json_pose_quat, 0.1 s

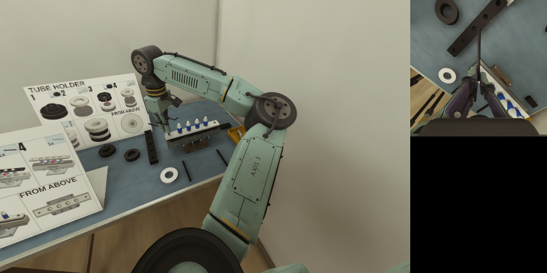R 697 10 141, 0 0 -100, 81 -58 0, 4. Base. Head -16 43. Camera 235 -23 494, 70 -20 -68, -28 -96 0
{"arm": {"position": [0.697, 0.010, 0.141], "rotation": [0.002, 0.889, 0.458, 0.001], "gripper": 0.004}, "base": [0.000, 0.000, 0.000], "head": [-0.281, 0.749]}

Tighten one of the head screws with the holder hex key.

{"arm": {"position": [0.698, 0.009, 0.136], "rotation": [0.002, 0.927, 0.375, 0.001], "gripper": 0.000}}
